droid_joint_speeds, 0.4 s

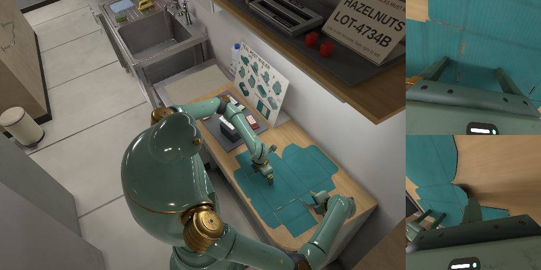R joints 59 37 -61 74 116 -90 46, 526 -187 30, -5 48 -87, 10 -87 -49, 0. L joints 74 21 -96 104 90 -98 123, 408 48 16, 12 1 -99, 12 -99 0, 110. Torso joints 367. Base. Camera 71 -570 1212, 10 63 -77, 93 -34 -16

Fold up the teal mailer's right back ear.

[0.13, -0.09, -0.14, 0.26, -0.15, 0.01, 0.42, 1.00, 0.00, -0.01, 0.00, 0.00, 0.00, 0.00, 0.01, 0.00, 0.000, 0.000, 0.000, 0.000]
